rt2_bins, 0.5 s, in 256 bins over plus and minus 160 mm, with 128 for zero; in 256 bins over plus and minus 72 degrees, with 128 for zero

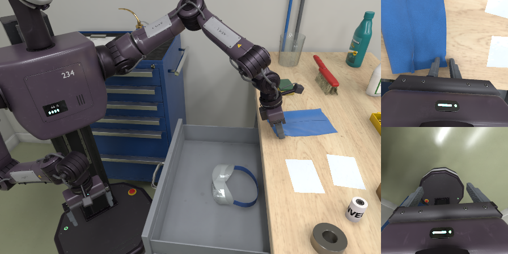R 318 -61 17, 0 0 -100, 0 -100 0, 110. L 548 562 169, 24 26 -94, 73 -68 0, 24. Camera 954 -95 737, -66 46 -59, 60 80 -5

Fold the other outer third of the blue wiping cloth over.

0 128 128 128 128 128 128 0 128 128 129 128 128 128 255
